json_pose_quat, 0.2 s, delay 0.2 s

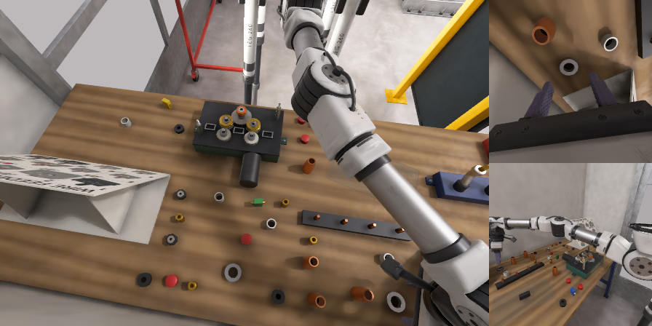R 905 283 77, 4 19 -98, -97 26 1, 60. Base. Camera 911 -53 609, -44 -7 -90, -16 99 0
{"arm": {"position": [0.905, 0.283, 0.077], "rotation": [0.074, -0.604, 0.791, 0.062], "gripper": 0.060}, "base": [0.000, 0.000, 0.000]}

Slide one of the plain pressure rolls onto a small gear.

{"arm": {"position": [0.908, 0.286, 0.047], "rotation": [0.075, -0.605, 0.790, 0.061]}}
